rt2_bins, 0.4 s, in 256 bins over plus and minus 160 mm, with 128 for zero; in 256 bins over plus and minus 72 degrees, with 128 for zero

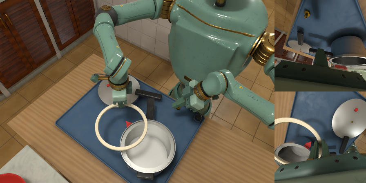R 548 -108 180, 0 -1 -100, -73 -68 1, 11. L 399 57 146, 33 -50 -80, 83 56 0, 0. Base. Camera 847 217 846, -46 -37 -80, -64 77 0

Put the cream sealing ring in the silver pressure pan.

0 120 196 119 128 128 131 255 128 128 128 128 128 128 254 128 128 128
